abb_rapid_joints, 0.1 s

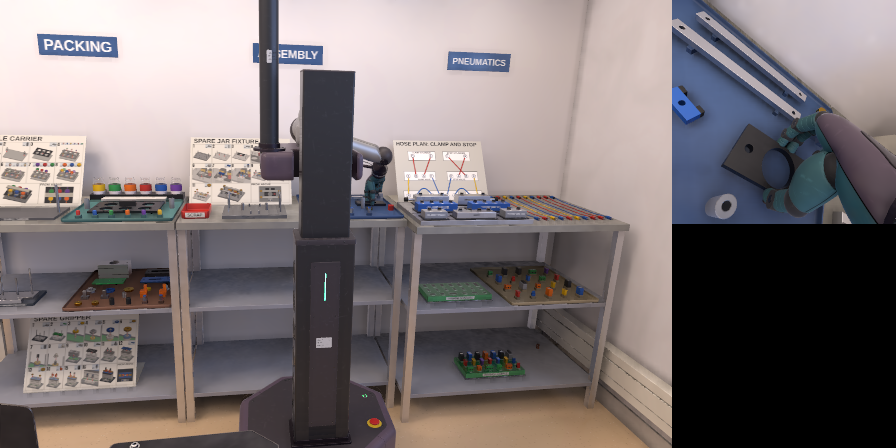R joints -3 104 -75 76 139 69 -90, 592 -291 20, 0 1 -100, 100 1 0, 52, tips 15 12 125, 24 79 125, 6 79 125, -10 41 57, -21 40 52. Torso joints 839. Base. Camera -1489 186 472, 96 -15 -25, -15 -99 3
MoveAbsJ [-3.0,103.7,-75.5,76.3,139.2,68.9,-90.0], vmax, fine, tool0;
g_MoveTo 52.1;
Set_thumb [14.9,12.0,124.5];
Set_index [24.3,79.0,125.4];
Set_middle [6.4,79.3,125.3];
Set_ring [-9.6,40.8,57.4];
Set_little [-21.3,40.1,51.8];
Set_torso [838.6];
Set_base [0.0,0.0,0.0];

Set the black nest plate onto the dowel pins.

MoveAbsJ [-3.9,100.6,-76.9,79.1,136.6,71.2,-89.2], vmax, fine, tool0;
g_MoveTo 37.3;
Set_thumb [17.8,42.0,117.6];
Set_index [22.7,62.8,122.6];
Set_middle [6.3,64.0,121.9];
Set_ring [-10.4,41.4,56.7];
Set_little [-20.8,39.9,51.8];
